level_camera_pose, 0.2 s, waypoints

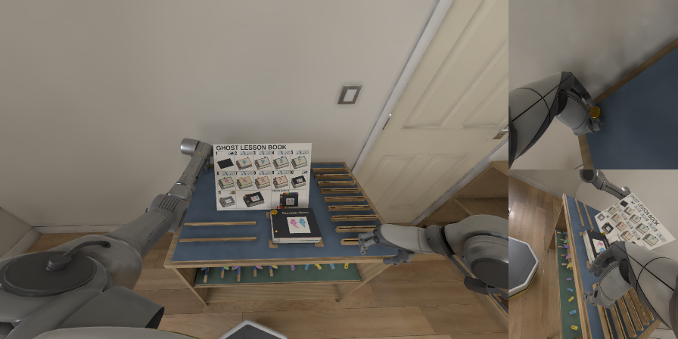R 362 526 206, 0 100 0, -82 0 57, 41, tips 14 22 134, 26 79 135, 7 79 135, -11 44 71. L -272 644 756, 0 100 0, -2 0 -100, 16, tips 15 -28 134, 16 -73 136, 7 -47 80, -11 -44 71. Base. Head 18 41. Camera 1464, 0 66 75, 100 0 0
R590631302500600500418500557041t500500500i500500500m500500500r500500500 L432661439500600500498500400016t500500500i500500500m500500500r500500500 B500500500 E500500

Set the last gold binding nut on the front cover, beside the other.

R590631302500600500418500557040 L432661439500600500498500400008t501495500i501507500m500499500
